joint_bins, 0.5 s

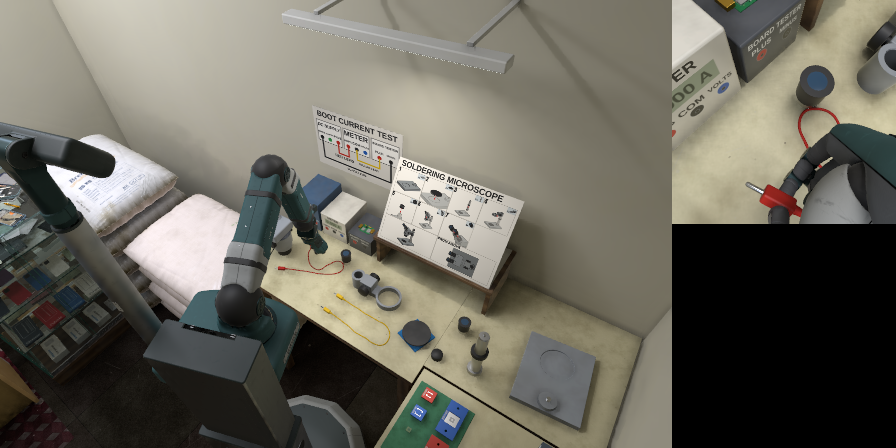R joints -3 58 105 6 112, 581 50 890, 36 57 -74, -14 -75 -65, 1, tips 17 34 107, 19 54 107, 7 45 63. Torso joints 809. Base. Camera -416 -466 2156, 64 26 -72, 28 -96 -9

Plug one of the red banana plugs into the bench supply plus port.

120 151 82 163 179 1 129 129 128 128 128 128 128 128 128 128 128 128 128
